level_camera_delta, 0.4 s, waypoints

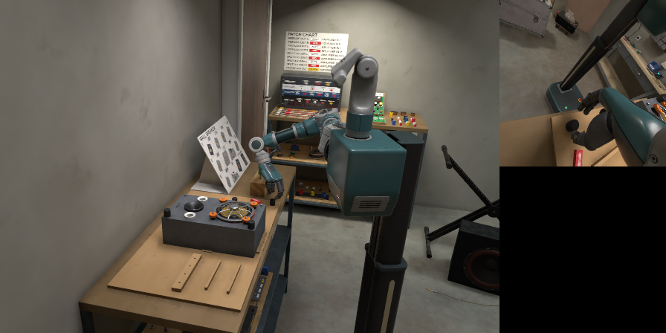R 124 770 1600, 0 100 -1, 60 -1 -80, 40, tips 15 19 124, 24 74 126, 7 74 125, -10 40 66, -22 39 59. Base. Camera 836, 1 37 93, 100 -2 0

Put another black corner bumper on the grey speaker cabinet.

R496532499501500500500t500500500m500501501r500500500l501500499 B500500500
